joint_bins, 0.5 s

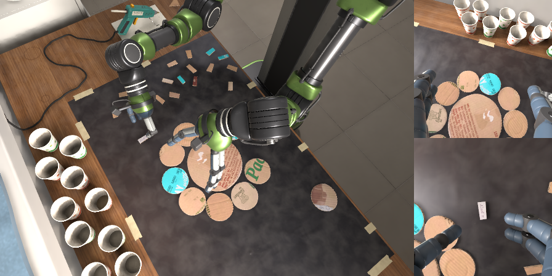R joints -19 38 74 41 -84 108, 686 77 62, 22 13 -97, 6 -99 -12, 57, tips 0 -38 136, 12 37 137, -12 37 137. L joints 18 27 117 48 -107 100, 639 300 211, 58 8 -81, 17 -99 3, 126, tips 0 75 145, 12 -74 147, -12 -74 147. Torso joints 458. Camera 724 467 831, -23 -30 -93, -84 55 3

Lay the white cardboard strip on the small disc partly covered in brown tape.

131 89 200 133 139 116 255 128 105 130 128 152 130 128 152 130 128 128 127 128 128 128 255 128 128 128 128 128 128 128 128 128 128
